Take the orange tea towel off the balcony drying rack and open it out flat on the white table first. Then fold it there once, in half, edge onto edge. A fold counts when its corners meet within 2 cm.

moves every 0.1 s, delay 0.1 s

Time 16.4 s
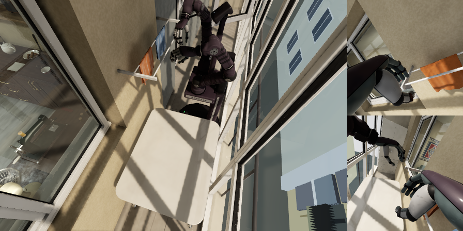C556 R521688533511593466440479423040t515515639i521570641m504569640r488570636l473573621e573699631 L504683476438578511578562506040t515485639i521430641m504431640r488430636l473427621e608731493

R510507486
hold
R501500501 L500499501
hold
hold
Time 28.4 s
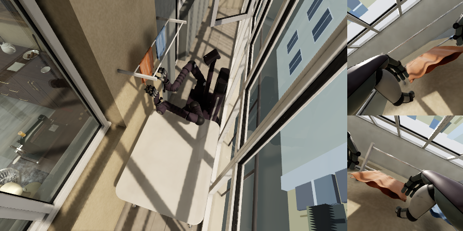C556 R458765541420440499560421483040t515515639i521570641m504569640r488570636l473573621e547804616 L443765494423446533449584518040t515485639i521430641m504431640r488430636l473427621e559837462

R500495498 L501495503
R498489494 L501490505
R497484489 L501486508
R496482488 L500484509
R497480489 L500483508
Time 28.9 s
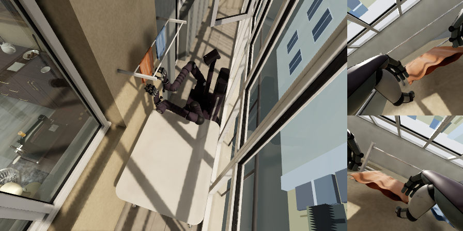C556 R457761539420440499560421483040t515515639i521570641m504569640r488570636l473573621e547805615 L443762496423446533449584518040t515485639i521430641m504431640r488430636l473427621e559836463

R497478492 L500481505
R499477496 L501479503
R501476500 L502478503
R503478505 L502481502
R504482510 L502485502
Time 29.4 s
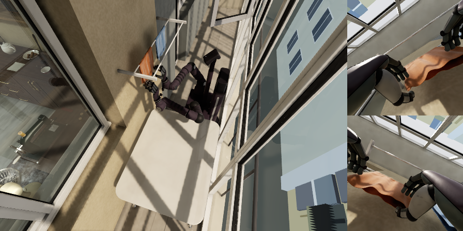C556 R456753536420440499560421483040t515515639i521570641m504569640r488570636l473573621e546806612 L443754498423446533449584518040t515485639i521430641m504431640r488430636l473427621e558833465

R505488516 L502489502500500500500
R505493521
R504497518
R503498512
hold
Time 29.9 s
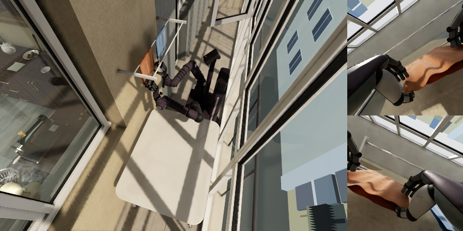C556 R457749542420440499560422483040t515515639i521570641m504569640r488570636l473573621e549803617 L443751498423446533449584518040t515485639i521430641m504431640r488430636l473427621e557831466

hold
hold
hold
hold
hold
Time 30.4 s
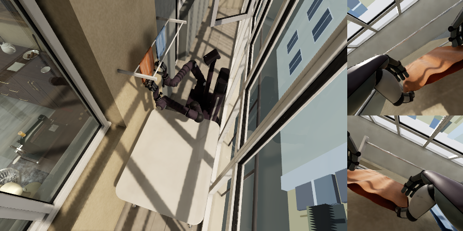C556 R457749543420440499560421483040t515515639i521570641m504569640r488570636l473573621e549803617 L443751498423446533449584518040t515485639i521430641m504431640r488430636l473427621e557831466

hold
hold
hold
R500498501t500504500i500496500m500497500r500496500l500496500 L501498501t500496500i500504500m500503500r500504500l500504500
R500497502t500505500i500495500m500496500r500495500l500495500 L500497501t500495500i500505500m500504500r500505500l500505500
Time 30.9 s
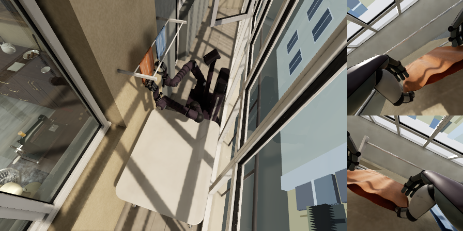C556 R457749543420440499560422483040t515515639i521570641m504569640r488570636l473573621e549803617 L443751498423446533449584518040t515485639i521431641m504431640r488430636l473427621e557831466

R499496502t500505500i500495500m500496500r500495500l500495500 Lt500495500i500505500m500504500r500505500l500505500
Rt500504500i500495500m500496500r500495500l500495500 L500497501t500496500i500505500m500504500r500505500l500505500
Rt500504500i500495500m500496500r500495500l500495500 Lt500496500i500505500m500504500r500505500l500505500
Ri500495500m500496500r500495500l500495500 Li500505500m500504500r500505500l500505500
Rt500504500i500495500m500496500r500495500l500495500 Lt500496500i500505500m500504500r500505500l500505500
